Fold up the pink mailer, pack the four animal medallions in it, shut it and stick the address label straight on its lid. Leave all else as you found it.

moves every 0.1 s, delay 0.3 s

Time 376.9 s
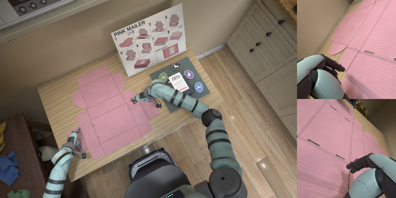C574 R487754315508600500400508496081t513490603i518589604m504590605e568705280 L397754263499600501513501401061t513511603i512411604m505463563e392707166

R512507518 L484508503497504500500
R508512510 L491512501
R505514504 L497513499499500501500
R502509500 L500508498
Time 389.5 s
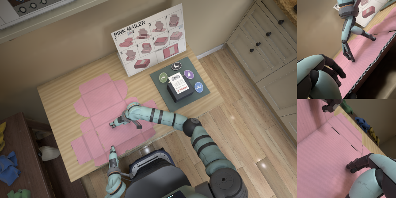C574 R454763282496600500404496472081t513489603i518589604m503591605e547714271 L449757243489593535527536411020t514483590i514438592m505463562e433735138

L496493505498500499500t500498499
L495491508497500499500
Rm501496502 L495491510496500499500
Rt501506502 L494491510496500499500
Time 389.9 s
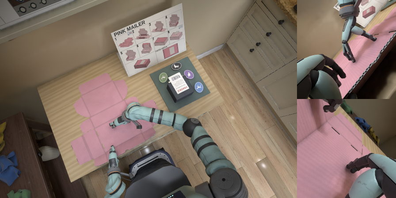C574 R454763282496600500404497472081t513489603i518589604m504591605e547714271 L449756243490593535527536411020t514483590i514438592m505463562e433735139

Rt501507502 L493491511497500499500
L493492513497500499500
Rt501508502 L492493514497500500500
Rm502495502 L492495514497500500500
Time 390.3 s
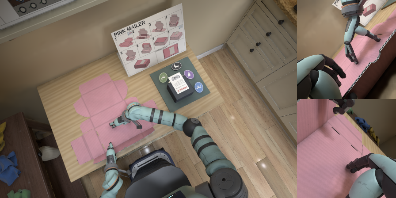C574 R454763282496600500404496472081t513489603i518589604m503591605e547714271 L446753247491595530528531409020t514484591i514438592m505463562e432737144

Rt501508501 L492496515497500499500
Rt501507501 L492498514
Rt501506501 L492499513
Rt501505500m501494501 L493500512t499498499e492498511
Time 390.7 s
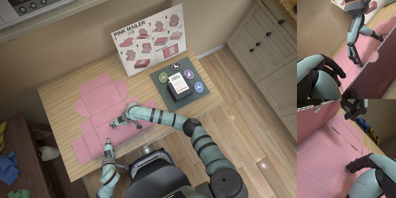C574 R455763282496600500404496472081t513489603i518589604m503591605e547714271 L444751252492596526528528408021t514484591i514438592m505463562e431737151

Rt501504500m501493501 L494501510e493498509
L495502508
Rm501492502 L497501505t498498499
Rm501492502
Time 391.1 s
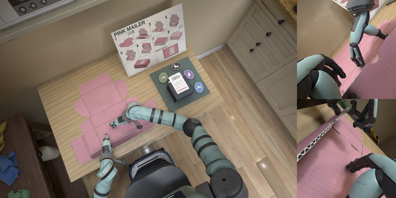C574 R455763282497600500404497472081t513490603i518589604m504592605e547714271 L441751257492596525528527408020t514484590i514438592m505463562e429737157

Rt500505501
hold
Rm501491502
hold
Lt500498500
Rm501491502
Rm501490502
hold
Lt500499500
hold
Rm501489502
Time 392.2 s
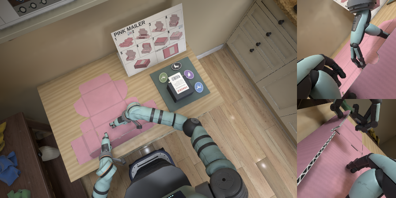C574 R455763282497600500404497472081t513489602i518589604m503591605e547714271 L441751259493596525528527408020t514483590i514438592m505463562e429737158

hold
Lt500499500
L500500499
L502500494
Rm501488502 L504500489
L506500486t500499501
L508500484
L507501483
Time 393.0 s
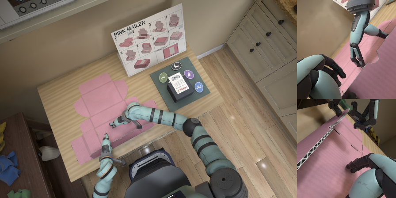C574 R455763282497600500404497472081t513489602i518589604m503591605e546714271 L441751257492596525528527408020t514483590i514438592m505463562e429737157

L506501485t501500500
L506501488
Rm502487502 L504500492
Rt500506501 L501499497
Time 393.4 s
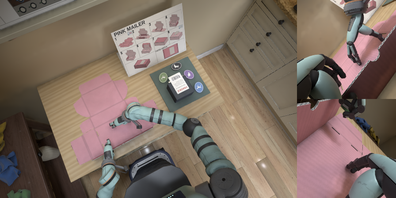C574 R454763282497600500404497472081t513488602i518589604m503591605e546714271 L444752249492596525528527408020t514483591i514438592m505463562e431737150

Lt499500500
L500500500
Rt499506501
hold
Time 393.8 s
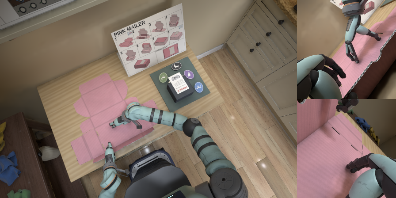C574 R454763282497600500404497472081t513488602i518589604m504591605e546714271 L446752246492596525528527408020t514483591i514438592m505463562e433737147

Rm501486503
hold
L500499501
hold
Rm501486502
hold
Lt500500499
Rt499506501
hold
Lt499500500
Rm501486501
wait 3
Lt501500500
hold
hold
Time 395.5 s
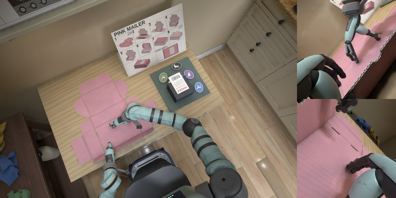C574 R454763282496600500404496472081t513488602i518589604m503590605e547714271 L446752246492596525528526408021t514484590i514438592m505463562e433737146

Rm501486502
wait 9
L499501504
L497502508
L495499512t499500500
L493496514e492499514
Rm502486503 L492497516
L491499517
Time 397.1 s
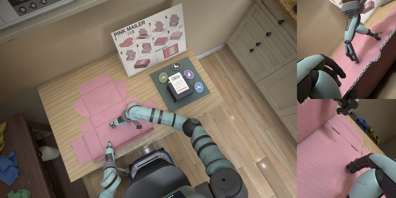C574 R454763282496600500404496472081t513488602i518589604m503590605e547714271 L445753248492596525528526408021t514484590i514438592m505463562e433737148

L490501517499500500500
L490503517498500499500
L490506516498500499500t499499500
L491507513498500500500
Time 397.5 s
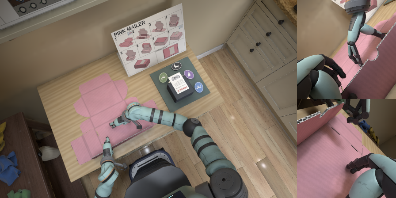C574 R454763282496600500404496472081t513488602i518589604m503590605e547714271 L442752254492596525528526408021t514484591i514438592m505463562e430737154

L492508510498500500500
Rm502486501 L493508508498500499500t499498499
L495507506t498498499
L496505505
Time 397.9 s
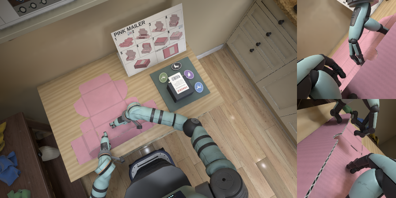C574 R454763282496600500404496472081t512489602i518589604m503590606e547714271 L439754260493597522528523407022t514485591i514438592m505463562e428737160

L496505504t498497500
hold
R501510501t501505501m501489502 Lt497497501
Rt502505501
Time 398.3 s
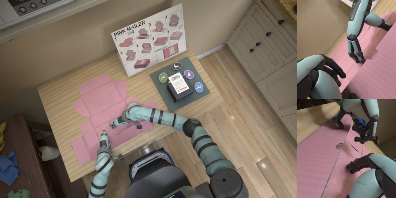C574 R455763282496600500404496472081t512489602i518589604m504588605e547714271 L437756262494598520528521407022t515485590i514438592m505463562e427736162

hold
Rm501490502
hold
Rt503505501
Rm502491502 Lt497496502
hold
Rt504504501
Rm501492501 L496504503
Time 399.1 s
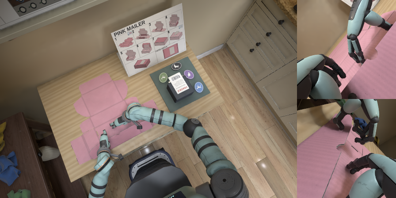C574 R455763282496600500404496472081t511489602i518589604m503588605e546714271 L437757262494598520529521407021t514484590i514438592m505463562e427736162

hold
Rt504504501 L498502500t497495501
Rm501493502 L501499496
Rm501493502 L505495492501501501500
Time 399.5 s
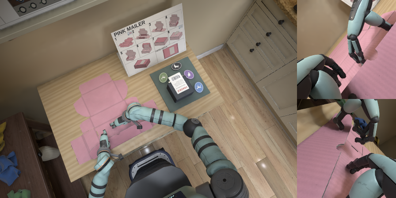C574 R455763282496600500404496472081t512490602i518589604m504588606e546714271 L437756262494598520529521407022t514485590i514438592m505463562e427736163

L507492488
Rt503505501m500494502 L509491484502500500500t500499500
L510492483503500500500e504501483
Rm499495502 L509493483503500501500t501501500e503500483
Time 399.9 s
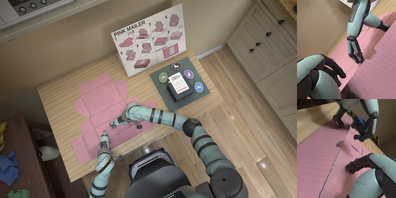C574 R454763282496600500404496471081t513489602i518589604m505588605e547714271 L438755260494598521528522407018t512481591i514438592m505463562e428737161

R502509500 L509495483t502502500e505500482
Rm499496502 L508496485e505500485
L507497487500500500500t501502500
L504499492
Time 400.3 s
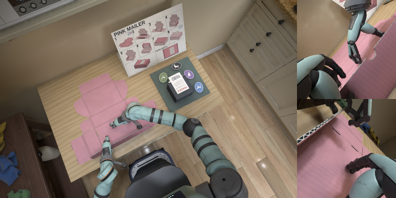C574 R455763282496600500404496471081t513489602i518589604m505588605e547714271 L442752253493597525528526407018t512481591i514438592m505463562e430737154

Rm499496501 Lt501501499
hold
Rm499497501
Rt504504501m498497501
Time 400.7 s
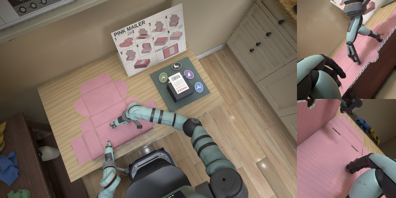C574 R455763282496600500404496471081t513490602i518589604m504588606e547714271 L445751247492596525528526408020t513483591i514438592m505463562e432737148

hold
hold
R501509500m498498501 L499501502
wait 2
L499499501
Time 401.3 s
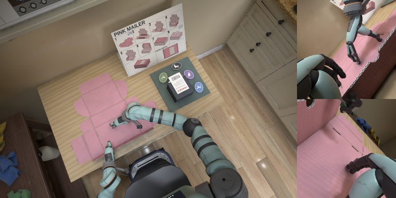C574 R455763282496600500404497471081t513490602i518589604m504588605e547714271 L445751248492597525528526408020t514483590i514438592m505463562e432737148

Rm498499502
hold
hold
Rm498500501
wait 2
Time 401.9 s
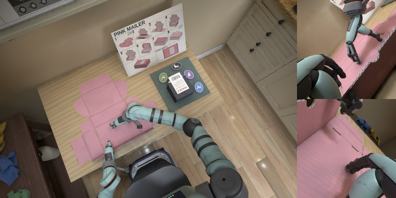C574 R455763282496600500404496471081t513490602i518589604m504589606e547714271 L445751248492597525528526408020t514483590i514438592m505463562e432737149

Rm498500500
hold
Rm498501500
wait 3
Rt505503501
Rm497501501
hold
Rm497502501
hold
hold
Rt505503500m497503500
Rt505504500
Rt505503500
hold
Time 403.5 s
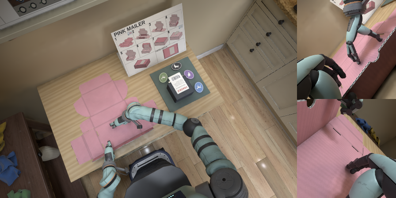C574 R455763282496600500404497471081t513490603i518589604m503589605e547714271 L445751248492597525528526408020t514483590i514438592m505463562e432737149

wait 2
Rt505503501m498502501
L497499500501500500500t499504501i499496500
L492499499503498501500t499509502i499491502
L487499498505496502500t499514508i499486509
L484499496507494503500t500515512i500484513
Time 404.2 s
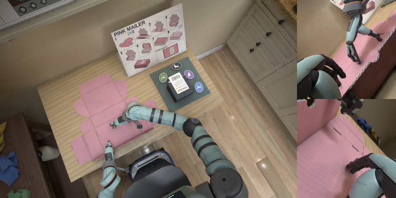C574 R455763282497600500404497471081t513491602i518589604m503590605e547714271 L445751248492596525528526408020t514483590i514437592m505463562e432737149

L481498494508493503500t501518511i501486510
L476498493507493503500t501514505i501491504
Rm498503500 L472498492506493503500t499508501i500494500
L470497490505494502500t499503499i500497499e491491483
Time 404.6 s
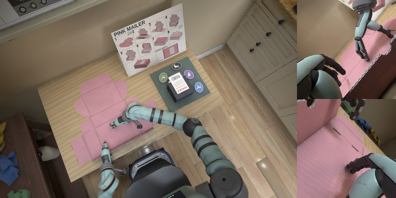C574 R455763282496600500404497471081t513491602i518589604m503589606e547714271 L439750247487594533533535412045t513499601i512419603m505463562e431736144

L470496489504495502500e489490484
Rt506503500 L474498491503495501500e492492487
L480499494501496501500
L488499501
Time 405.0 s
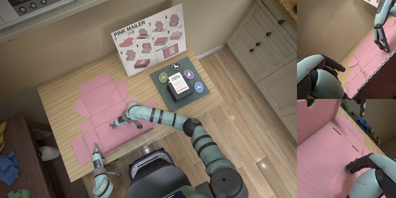C574 R455763282497600500404497471081t513491602i518589604m503590605e547714271 L427749243481590539540544419060t513511603i513411604m505463562e429733136

L493498507
Rm498502500 L494496510
L493495512
L493495516
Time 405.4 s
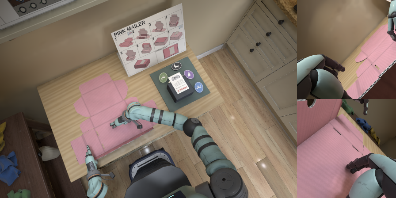C574 R455763282497600500404497471081t513491602i518589604m503590605e547714271 L420749241478589540542545422061t513510603i513411604m505463562e426731133

L494495518
L497493520
L500493521
Rt505503501 L503494521
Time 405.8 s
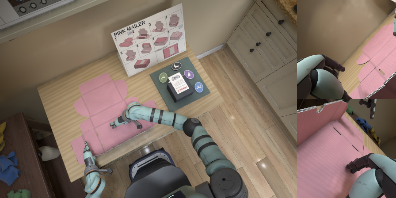C574 R455763282497600500404497471081t513491602i518589604m503590605e547714271 L418747247478589540542545422061t512511603i513411604m505463562e424732138

L507495520t501498500e502504521
L511497517t503497501e505504519
Rm498502501 L514498515t503498500e510506516
L518499512t503500500e513507514
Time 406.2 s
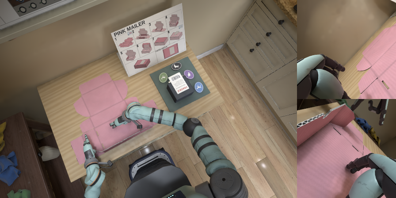C574 R455763282497600500404497471081t513490602i518589604m503590605e547714271 L418745255478589540542545422062t511512602i513411604m505463562e424734148

L520499510t503502499e514507512
Rt504503500 L519500507t503504499e514506509
L518501505e513506506
L517502501t502503499e512505502
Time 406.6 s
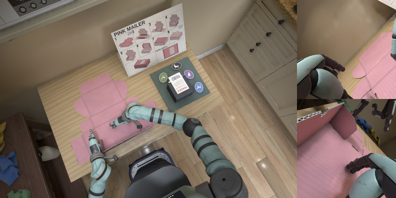C574 R455763282497600500404497471081t513490602i518589604m503590605e547714271 L425744261478589540542546422061t512511602i513411604m505463562e427736156

L515503498
L513503497
Rt504503501 L510503497
L507502497t501501500
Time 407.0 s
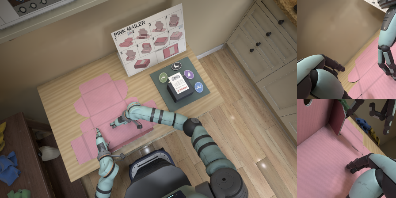C574 R455763282496600500404497471081t513491602i518589604m503590605e547714271 L433745262478589540542546422065t513514601i513411604m505463562e433739159

Rm499501500 L505502497
Rt504504501 L502501498
L501500499t500501499
hold
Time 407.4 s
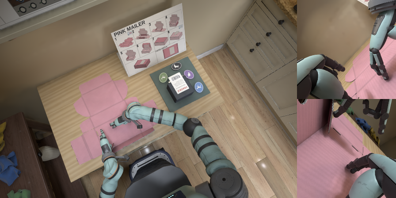C574 R455763282496600500404497471081t513490602i518589604m503590605e547714271 L438746261478589540542546422065t513515601i513411604m505463562e437740157

Lt499500499
hold
Rm498500501
hold
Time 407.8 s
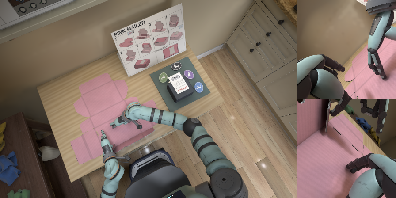C574 R455763282497600500404497471081t513491602i518589604m504590605e547714271 L439746260478589540542545422065t513515600i513411604m505463562e438740156

Rt504503500
hold
hold
hold
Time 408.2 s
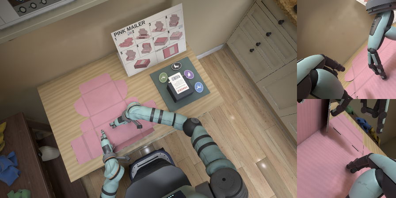C574 R455763282497600500404497471081t513491602i518589604m503590605e547714271 L439746260478589540542546422064t513514600i513411604m505463562e438740156

hold
hold
Rt504504501m499499501
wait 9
Rm498498502
hold
hold
hold
hold
hold
hold
hold
Rm498498501
L495498503
L489496506
Rm499498500 L482494508
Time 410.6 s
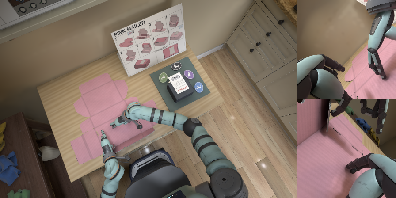C574 R455763282496600500404496471081t513491602i518589604m503590606e547714271 L439746260478589540542546422064t512514600i513411604m505463562e437740157

L477491508t500501500
L474489506t500499502e481494505
L471487501t500497503e479492500
L473486498500502499500e478491498
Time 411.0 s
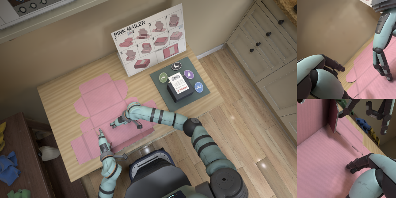C574 R455763282496600500404497471081t513491602i518589604m503590605e547714271 L434745262478589540542545422064t512514600i513411604m505463562e435739158

Rm498497501 L480488498498505499500t500498501e476490498
L486489500497507499500
L489489501496508498500t500499500
Rm499497502 L491491500496508498500
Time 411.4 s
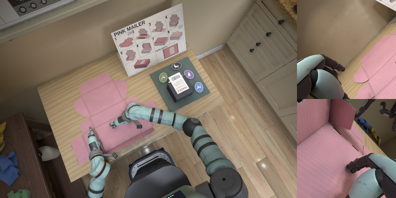C574 R455763282497600500404497471081t513490602i518589604m504590605e546714271 L423740263479589540542545421062t512512603i513411604m505463562e426736159

L492492500497507498500
L495495500498505499500
hold
L499499500
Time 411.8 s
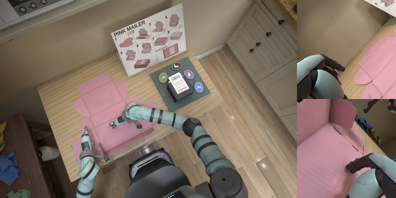C574 R455763282497600500404497471081t513490602i518589604m503590605e546714271 L418736263485592537533540414060t513510603i513411604m505463562e416731160

hold
hold
hold
Rm498497502
hold
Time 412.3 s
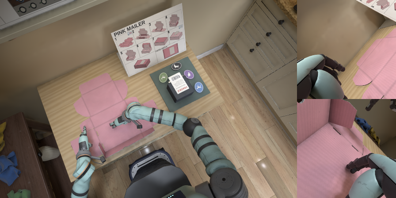C574 R455763282497600500404497471081t513490602i518589604m504590605e547714271 L417735263488592536530538412060t513510603i513411604m505463562e413729160

hold
hold
hold
hold
hold
hold
Rm499497501
hold
hold
hold
hold
Rm498497501
hold
hold
hold
hold
hold
hold
hold
hold
hold
hold
Rm499497501
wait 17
Rm498497502
R501507499 Lt500493501i500503501
R501502500 L498500500500502500500t500489498i499508501
R501497500 L497501499500504500500t500485492i500512496
R500494499500503499500t502503501m499496501 L497501498501505499500t500486487i500514489
R500492498500505500500t498498501 L498500498501505500500t500489489i500511487
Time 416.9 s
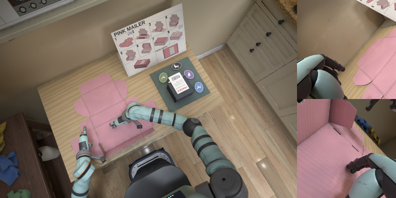C574 R455763282497600500404497471081t513491602i518589604m503590605e547714271 L417735263488592536530538412059t513509603i513411604m505463562e413729159

R500493497500507500500t497496501m501501499 L499499497501506500500t501489494i500509491
R501496497500508500500t497496500m501503499 L499500497501506500500t501497498i501509496
R500498496500509500500m501503499 L498501497501506500500i500503499
R499498497500510500500t499499500 L498501497501507500500i501504499
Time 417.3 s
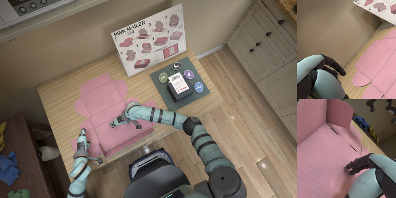C574 R454762282497600500403497475081t516494603i518589604m502587607e548714272 L415736263490592537524539411032t512491593i513429595m505463562e409726157

R499499497500510500500t499499500 L497501497502507500500t500497499i500502500
R500500496500511500500 L496502498502507500500t500495499i500503499
R500499495500511500500 L497502498501508500500t500489497i501508497m500500498
R499498495500511500500 L498501497501508500500t500499500i500501500m501500500
